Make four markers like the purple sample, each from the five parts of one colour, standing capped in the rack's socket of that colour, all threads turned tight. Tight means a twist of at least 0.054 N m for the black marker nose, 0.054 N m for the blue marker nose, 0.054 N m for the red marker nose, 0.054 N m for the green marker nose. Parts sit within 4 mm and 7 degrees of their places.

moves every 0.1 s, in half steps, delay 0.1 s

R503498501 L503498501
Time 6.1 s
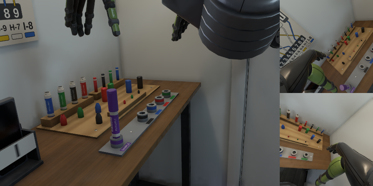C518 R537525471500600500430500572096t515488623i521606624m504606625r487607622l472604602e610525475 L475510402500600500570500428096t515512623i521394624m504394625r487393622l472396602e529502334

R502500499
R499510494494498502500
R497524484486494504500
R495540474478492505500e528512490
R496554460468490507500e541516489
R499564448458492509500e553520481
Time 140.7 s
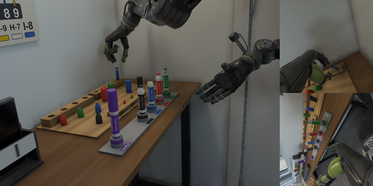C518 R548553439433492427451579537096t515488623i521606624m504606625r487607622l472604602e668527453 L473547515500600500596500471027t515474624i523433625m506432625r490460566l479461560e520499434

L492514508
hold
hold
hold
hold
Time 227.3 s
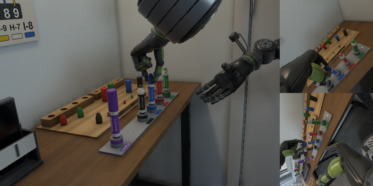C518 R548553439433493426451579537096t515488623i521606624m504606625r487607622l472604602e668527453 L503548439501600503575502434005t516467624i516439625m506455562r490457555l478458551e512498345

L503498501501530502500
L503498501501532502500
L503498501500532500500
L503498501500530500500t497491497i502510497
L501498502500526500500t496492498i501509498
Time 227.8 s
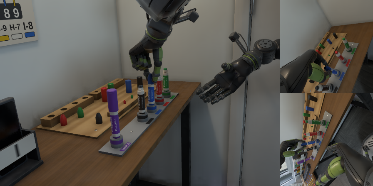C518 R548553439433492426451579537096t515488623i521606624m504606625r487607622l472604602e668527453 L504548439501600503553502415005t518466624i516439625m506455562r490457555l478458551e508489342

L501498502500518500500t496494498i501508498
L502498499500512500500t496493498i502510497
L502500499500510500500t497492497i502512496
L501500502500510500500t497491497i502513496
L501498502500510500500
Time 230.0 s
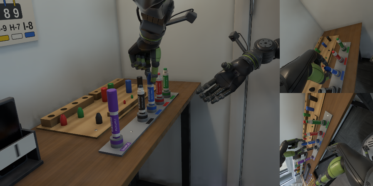C518 R548553439433492426451579537096t515488623i521606624m504606625r487607622l472604602e668527453 L504548439501600503536502407010t515471624i516436625m506455563r490457556l478458551e505483341

Lm500500504l500501504
Lt500501501i500499500m500500502r500500503
Lm500500502r500500502l500500502
Lr500500502
Lm500500502r500500502l500500502
Lm500500502r500500502
Lm500500502l500501501
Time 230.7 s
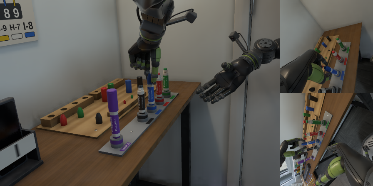C518 R548553439433492426451579537096t515488623i521606624m504606625r487607622l472604602e668527453 L504548439501600503536502407013t514473625i515433625m507457572r490459565l478460559e505483341

Lm500500502
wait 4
L503496501
L503494501
hold
L501498502
hold
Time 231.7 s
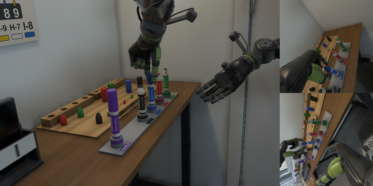C518 R548553439433492426451579537096t515488623i521606624m504606625r487607622l472604602e668527453 L504548439501600503536502407013t514473625i515433625m507457574r490459566l478461559e505483341

L501498502500496500500
L501498502500478500500
L503500501499460498500
L503500501499452498500
L501498502500452500500
L501498502500452500500
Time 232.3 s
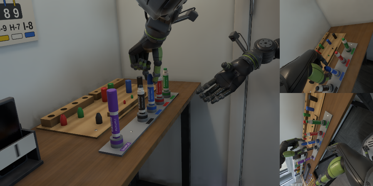C518 R548553439433492426451579537096t515488623i521606624m504606625r487607622l472604602e668527453 L504548439502600503558502418013t514473625i515433625m507457574r490459566l478461559e508490342

L503498501497454499500
L501498502497456499500
L501498502500472500500
hold
hold
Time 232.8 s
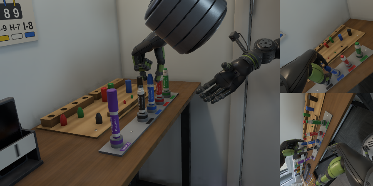C518 R548553439433492426451579537096t515488623i521606624m504606625r487607622l472604602e668527453 L504548439501600504585501447013t514473625i515433625m507457574r490459566l478461559e514502347

L501500502498500501500
hold
hold
hold
Lt500494500i500504500
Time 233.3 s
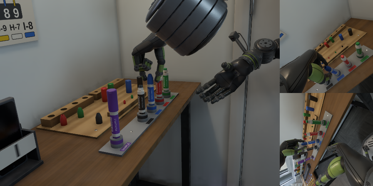C518 R548553439433492426451579537096t515488623i521606624m504606625r487607622l472604602e668527453 L504548439501600503585501447013t514473625i515433625m507457574r490459566l478461559e514503348

hold
Lt500494500i500504500
Lt500495500i500505500
Lt500495500
Lt501497499i501503499
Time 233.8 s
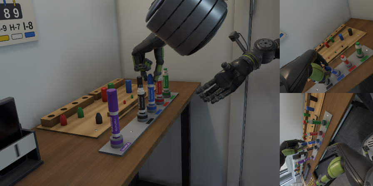C518 R548553439433492426451579537096t515488623i521606624m504606625r487607622l472604602e668527453 L504548439501600503585501447005t514466625i515437626m507457574r490459566l478461559e514503348

Lt501492497i501507497m500500498r500500498l501500499
Lt502488495i502512496m500500497r500500497l501499497
Lt502487495
Lm500500497r500500497l501500497
Lt501488496i502512496m500500497r500500497l500500498
Lm500500497l500500498
Lm500500497r500500497l500500498
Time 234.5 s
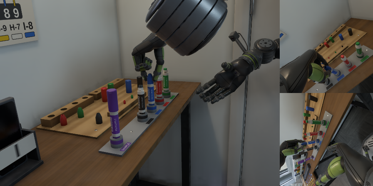C518 R548553439433492426451579537096t515488623i521606624m504606625r487607622l472604602e668527453 L504548439501600503585501447003t515465624i515437625m507456570r490459562l479461555e514503348

hold
Lm500500497r500499497l500499498
hold
Lm500500497r500499498l500499498
hold
hold
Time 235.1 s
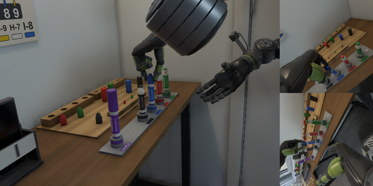C518 R548553439433492426451579537096t515488623i521606624m504606625r487607622l472604602e668527453 L504548439501600503585501447003t515465624i516438625m507456563r491459557l479459551e514503348

Lm499499499r499499499l500499499
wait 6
L501498502500504500500
L501498502500512500500
L500498500500520500500
L502498499500522500500
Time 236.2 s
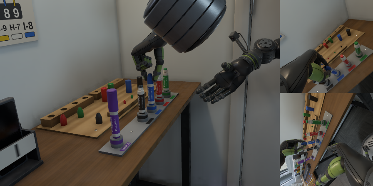C518 R548553439433493426451579537096t515488623i521606624m504606625r487607622l472604602e668527453 L503548439501600503580501440004t515465624i516438625m506455563r490458556l478458551e513500346

L503498501500522500500
L503498503501522502500
L503498501501522502500
L503498501500520500500
L501498502500520500500
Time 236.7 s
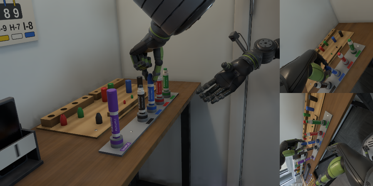C518 R548553439433492426451579537096t515488623i521606624m504606625r487607622l472604602e668527453 L504548439501600503568502426004t517465624i515437625m506455563r490458556l478458551e511495343

L501498502500518500500
L501498502500514500500t498492498i501508498r500499499
L501498502500510500500t498495499i501505499r500499500l500500501
L501498502500508500500m500500502r500500501
L503498501500506500500r500501502l501501502
